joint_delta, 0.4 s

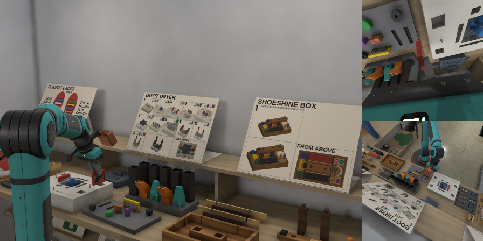R joints -17 -5 111 -19 56 46, 657 121 930, 39 -16 -91, 37 93 -1, 11. Camera -790 -626 1461, 95 25 -19, 26 -97 0

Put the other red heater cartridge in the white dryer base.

R433562440482511555489
